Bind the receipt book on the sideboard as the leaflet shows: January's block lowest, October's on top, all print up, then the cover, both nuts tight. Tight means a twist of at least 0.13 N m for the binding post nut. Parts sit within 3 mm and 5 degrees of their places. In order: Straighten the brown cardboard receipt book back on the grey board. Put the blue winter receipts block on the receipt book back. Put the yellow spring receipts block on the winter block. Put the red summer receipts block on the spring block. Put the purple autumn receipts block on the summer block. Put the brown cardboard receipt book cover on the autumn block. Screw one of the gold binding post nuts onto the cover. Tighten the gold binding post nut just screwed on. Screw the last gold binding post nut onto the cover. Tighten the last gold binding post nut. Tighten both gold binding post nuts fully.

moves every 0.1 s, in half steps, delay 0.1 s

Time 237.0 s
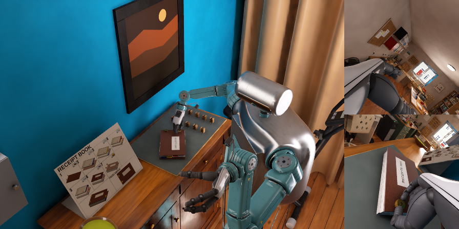C536 R502825649500600501432501427007t517531607i518561607m506544566e584760661 L505683409401500490490500599096t515512623i521394624m504394625e552754421

R504504498498602500500t501508496e580556460
R504504498498602502500t501507497i501493497m500501498e567584438
R504502498500604502500e548592428
R502502496500604500500t501506497
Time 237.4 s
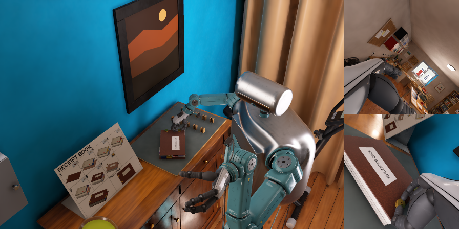C536 R502825649500600500400500492007t517531606i518562607m506544563e598775650 L505683409401500490490500599096t515512623i521394624m504394625e552754421

R502504496500604500500e498588423
R502504498500604500500i501493497
R502502496500604500500
R502502496500604500500
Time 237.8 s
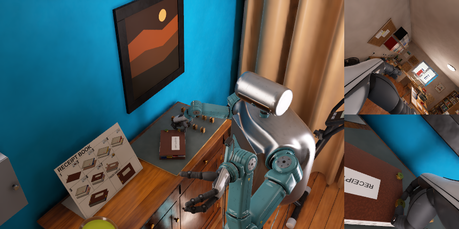C536 R503825649500600500422500562007t517532606i518562607m506545563e594792634 L505683409401500490490500599096t515512623i521394624m504394625e552754421

R502502496500604500500
R500502496500578500500t500505498
R500502496500538500500
Rt501505498
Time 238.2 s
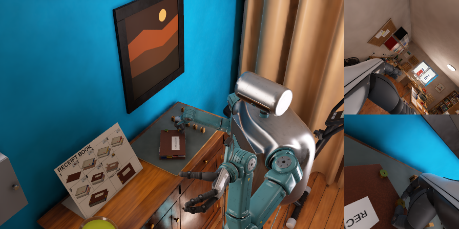C536 R503825649499600500465500594007t517532606i518562608m506545563e582800624 L505683409401500490490500599096t515512623i521394624m504394625e552754421

hold
R500502498500500498500t501504499
R500502498500498498500t500502499i501497498
R500502498500494500500t499500500i500500501
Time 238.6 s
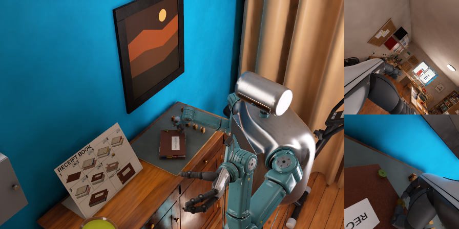C536 R503825649500600500465500594007t518532606i518562607m506545563e582800624 L505683409401500490490500599096t515512623i521394624m504394625e552754421

R500502498500480500500t500499500i500501500
R500502498500462500500t500498500i500502500
R498500500500436500500t500497500i500502499e554466546
R498498502500410500500t499496500i499503499
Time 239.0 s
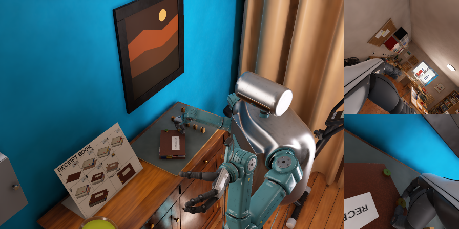C536 R503825649500600500441500581010t517530606i518565608m506545563e588797629 L505683409401500490490500599096t515512623i521394624m504394625e552754421

R500498502500392500500
R498498502498386500500m500499503
R498498500498388502500t500499500m500500506
R496498502498390502500m500500506
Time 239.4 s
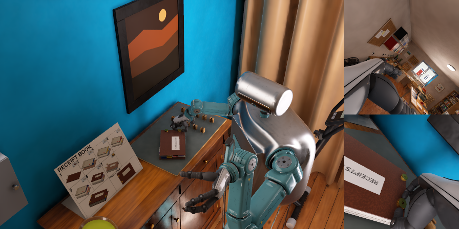C536 R503825649501600500401501514014t517527606i517567607m506544566e599779646 L505683409401500490490500599096t515512623i521394624m504394625e552754421

R496500502498392502500m500500506e471420565
R496498502498396502500m500500505
R496498500498396502500m500499504
R496498498500392500500m500500503
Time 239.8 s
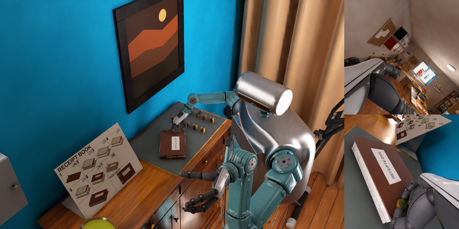C536 R502825649501600500420501441014t517526606i517567607m506544572e589767657 L505683409401500490490500599096t515512623i521394624m504394625e552754421

R498498498500388500500
R498500498498386500500m500500501
R498500498498388500500
R500498500500394500500
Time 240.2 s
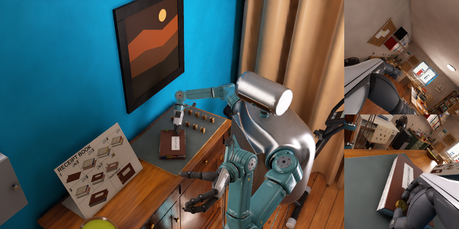C536 R502825648500600500489500401014t517526606i517567607m506544574e568761660 L505683409401500490490500599096t515512623i521394624m504394625e552754421

R502496500500406500500
R500496500500440500500i500500501
hold
hold
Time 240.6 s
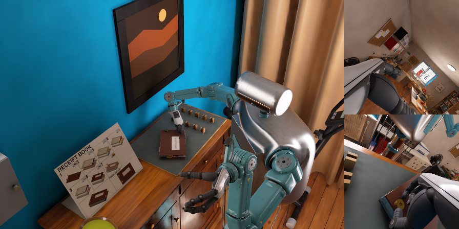C536 R502825648500600499534499406014t517526606i517568608m506543574e556760658 L505683409401500490490500599096t515512623i521394624m504394625e552754421

hold
R500502500t501502501i501497500
R500504500t501505501i501495500
Rt501505500i501495499
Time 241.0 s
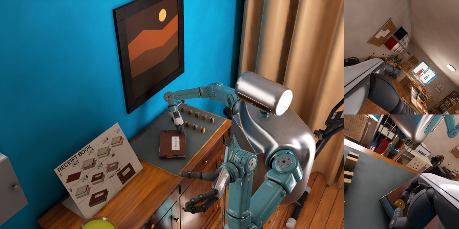C536 R502825648500600500533500406012t517528607i518565608m506543574e557760658 L505683409401500490490500599096t515512623i521394624m504394625e552754421

R500500500500502500500t500501500i500497500
R500500498500504500500t500502498i500497498m500500499
R500500498500506500500t501507496i501493496m500500497
R500500498500514500500t501513494i502489494
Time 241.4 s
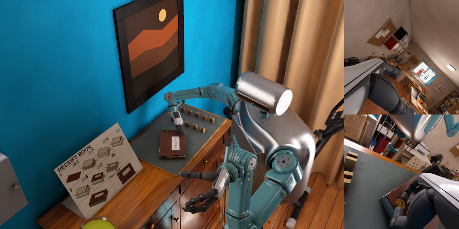C536 R502825648500600500531500405008t517529606i518561606m506543573e557760658 L505683409401500490490500599096t515512623i521394624m504394625e552754421

R500500500500528500500t501512495m500500497
R500500500500556500500t501513495i502489496m500500497
R500502498502582500500t501511495i502490496m500500497
R502502498500596500500t501510495i501491496m500500497
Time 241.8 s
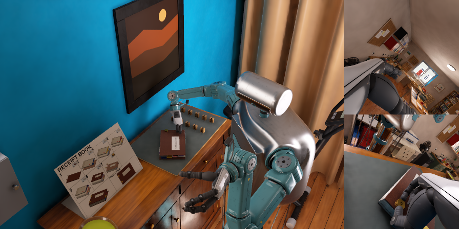C536 R502825648500600501494501400007t518530607i519561607m506544569e566759661 L505683409401500490490500599096t515512623i521394624m504394625e552754421

R502502500500602500500t501509495i501492496m500500497
R504502500500604500500t501508496i501493497m500500497
R504502500500604500500i501494497m500500497
R504502498500604500500t501507496m500500497
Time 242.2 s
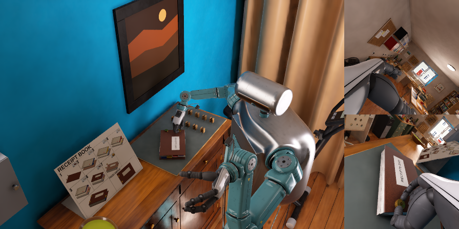C536 R502825649501600500428501431007t517531607i518562608m506544566e586763659 L505683409401500490490500599096t515512623i521394624m504394625e552754421

R504502498500602502500t501506497m500501498e574542463
R504502498500602502500t501505497i501494497m500501498e561584436
R502502498500604502500e540596424
R502502496500604500500i501493497m500501499
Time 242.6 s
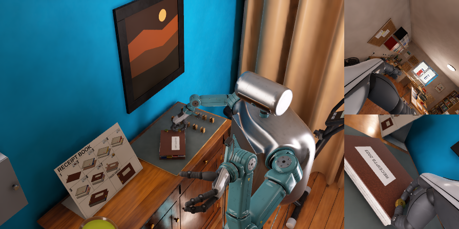C536 R503825649500600500400500498007t518532606i518562607m506545563e598776648 L505683409401500490490500599096t515512623i521394624m504394625e552754421

R502502496500604500500
R502502496500604500500
R502502496500604500500
R502502496500604500500
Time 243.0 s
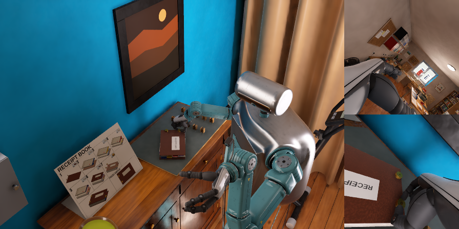C536 R503825649500600500426500567007t518532606i518563608m506545562e593793633 L505683409401500490490500599096t515512623i521394624m504394625e552754421

R500500496500600500500
R500500496502566500500
R500500496502526500500
R500500498
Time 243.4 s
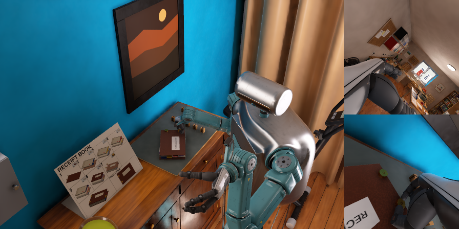C536 R503825649500600500465500594007t518532606i518563608m506545562e582800624 L505683409401500490490500599096t515512623i521394624m504394625e552754421

hold
hold
Rt499504499i501492496
hold
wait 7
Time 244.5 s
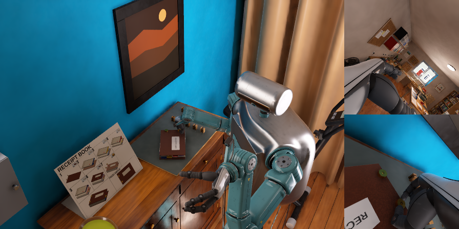C536 R503825649500600500465500594007t517532606i518562608m506545562e582800624 L505683409401500490490500599096t515512623i521394624m504394625e552754421

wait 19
Rt500503499i502492496
hold
hold
hold
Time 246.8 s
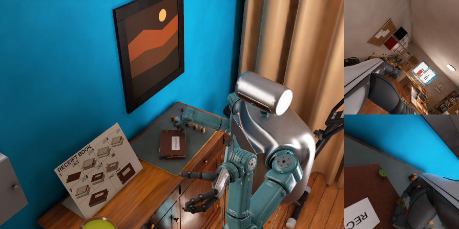C536 R503825649500600500465500594007t517531606i518562608m506545562e582800624 L505683409401500490490500599096t515512623i521394624m504394625e552754421

hold
hold
hold
hold
Ri501493496
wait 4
R500500498500498500500t500502500i501494497
R500502498500490500500t500501500i500498499
R500502498500474500500t500499500i500501500
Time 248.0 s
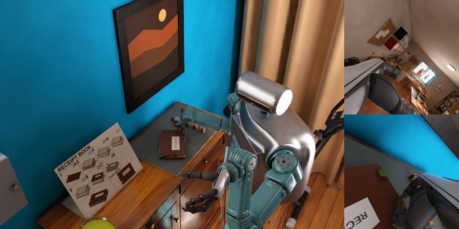C536 R503825649500600500463500593008t517531607i518562608m506545562e583800624 L505683409401500490490500599096t515512623i521394624m504394625e552754421

R498500498500454500500t500499500
R498500500500424500500t500497501i500502500
R500498502500400500500t500497501i500502500
R500498502500388500500t500496500i500503500
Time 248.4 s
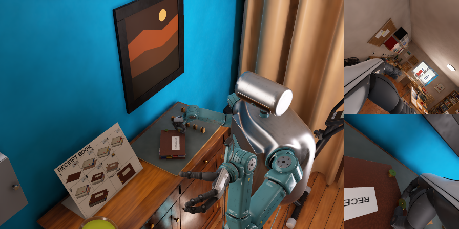C536 R503825649501600500422500562011t517529607i518565608m506545562e594792634 L505683409401500490490500599096t515512623i521394624m504394625e552754421

R498498502498386500500t500498499
R496498502498388502500m500500501
R496498502498392502500i499501500m500499505e488410575
R498498502498396502500m500498507
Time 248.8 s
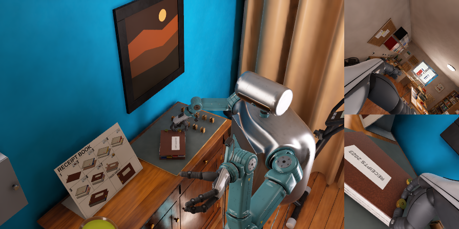C536 R503825649501600500401501486014t517527606i518567608m506545564e597773651 L505683409401500490490500599096t515512623i521394624m504394625e552754421

R496498502498396502500m500498507
R496498500498392500500m500499507
R496498498500390500500m500500505
R498498498500388500500
